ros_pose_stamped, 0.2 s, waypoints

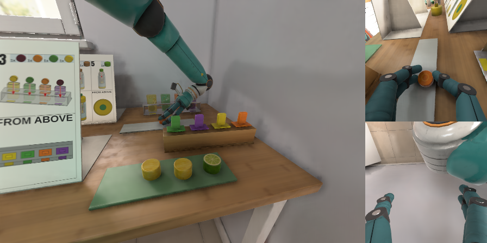R 132 -310 430, 20 -9 -97, 44 90 1, 126, tips 0 -75 146, 12 74 147, -12 74 147. L 376 478 24, -81 16 -56, 33 92 -21, 23, tips 0 21 145, 12 -16 145, -12 -22 146. Base. Head 52 24. Camera 157 72 213, 57 72 -41, 78 -62 0
right_pose: {position: {x: 0.1318, y: -0.3096, z: 0.4303}, orientation: {x: 0.225, y: 0.968, z: -0.022, w: 0.111}}
right_gripper: {position: 0.1261}
right_thumb: {thumb_x: 0.0000, thumb_y: -0.0749, thumb_z: 0.1456}
right_index: {index_x: 0.0115, index_y: 0.0737, index_z: 0.1467}
right_middle: {middle_x: -0.0115, middle_y: 0.0737, middle_z: 0.1467}
left_pose: {position: {x: 0.3763, y: 0.4782, z: 0.0239}, orientation: {x: -0.198, y: -0.860, z: 0.014, w: 0.470}}
left_gripper: {position: 0.0227}
left_thumb: {thumb_x: 0.0000, thumb_y: 0.0206, thumb_z: 0.1447}
left_index: {index_x: 0.0115, index_y: -0.0161, index_z: 0.1454}
left_middle: {middle_x: -0.0115, middle_y: -0.0224, middle_z: 0.1464}
base: {forward: 0.0000, left: 0.0000, turn_left: 0.000}
head: {pan: 0.900, tilt: 0.418}

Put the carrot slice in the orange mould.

right_pose: {position: {x: 0.1318, y: -0.3097, z: 0.4305}, orientation: {x: 0.225, y: 0.968, z: -0.022, w: 0.111}}
right_index: {index_x: 0.0115, index_y: 0.0736, index_z: 0.1468}
right_middle: {middle_x: -0.0115, middle_y: 0.0736, middle_z: 0.1468}
left_pose: {position: {x: 0.3785, y: 0.4790, z: 0.0436}, orientation: {x: -0.182, y: -0.872, z: 0.006, w: 0.455}}
left_gripper: {position: 0.0049}
left_thumb: {thumb_x: 0.0000, thumb_y: 0.0128, thumb_z: 0.1416}
left_index: {index_x: 0.0115, index_y: -0.0121, index_z: 0.1444}
left_middle: {middle_x: -0.0115, middle_y: -0.0150, middle_z: 0.1441}
base: {forward: 0.0001, left: 0.0000, turn_left: 0.000}
